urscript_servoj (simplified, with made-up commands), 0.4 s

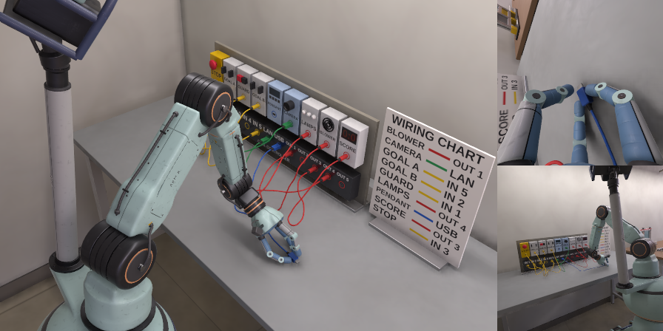R joints -22 35 120 103 -58 162, 415 -30 18, 26 -75 -61, -19 58 -79, 22, tips 0 -20 147, 17 8 146, -17 9 146. Torso joints 230. Base. Camera -229 -801 1044, 44 68 -59, 83 -55 -1
servoj([-0.3804, 0.6157, 2.0979, 1.7920, -1.0129, 2.8303])
rq_move(215)
set_thumb([0.000, -0.020, 0.147])
set_index([0.017, 0.008, 0.146])
set_middle([-0.017, 0.009, 0.146])
set_torso([0.230])
set_base([0.000, 0.000, 0.0000])

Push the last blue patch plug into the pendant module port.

servoj([-0.3746, 0.6523, 1.9752, 1.9944, -1.0807, 2.7568])
rq_move(201)
set_thumb([0.000, -0.020, 0.146])
set_index([0.019, 0.016, 0.148])
set_middle([-0.019, 0.016, 0.148])
